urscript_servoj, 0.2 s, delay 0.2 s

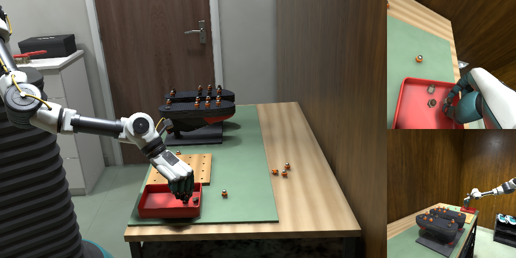R joints -1 49 63 19 -48 59, 346 -694 856, 1 1 -100, 46 -89 0, 5, tips 16 33 125, 16 60 125, 7 45 62, -10 43 56, -22 42 51. Torso joints 460. Base. Camera -49 -1542 1439, 43 82 -38, 86 -50 -9
servoj([-0.0154, 0.8518, 1.1073, 0.3394, -0.8294, 1.0375])
rq_move(242)
set_thumb([0.016, 0.033, 0.125])
set_index([0.016, 0.060, 0.125])
set_middle([0.007, 0.045, 0.062])
set_ring([-0.010, 0.043, 0.056])
set_little([-0.022, 0.042, 0.051])
set_torso([0.460])
set_base([0.000, 0.000, 0.0000])

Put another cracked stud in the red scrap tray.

servoj([0.0599, 0.7789, 0.9837, 0.2624, -0.7788, 1.0142])
rq_move(255)
set_thumb([0.017, 0.052, 0.119])
set_index([0.019, 0.043, 0.119])
set_middle([0.007, 0.045, 0.063])
set_ring([-0.010, 0.043, 0.055])
set_little([-0.022, 0.042, 0.050])
set_base([0.000, 0.000, 0.0003])
